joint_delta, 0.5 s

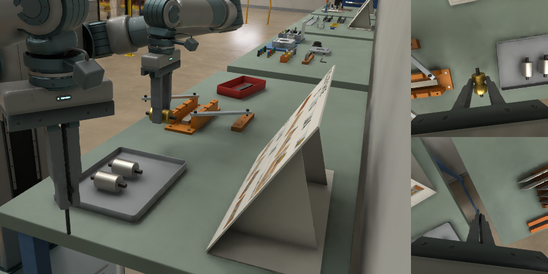R joints 111 44 -95 67 -80 105 -134, 694 -419 156, 0 0 -100, -39 -92 0, 4. L joints 106 26 -86 116 -73 93 -76, 483 55 91, 1 -1 -100, 21 -98 1, 37. Torso joints 544. Base. Camera 1110 -740 467, -48 78 -39, 84 54 5

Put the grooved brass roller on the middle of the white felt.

R500501500500500500499496 L512719518614532543399463 B500500500
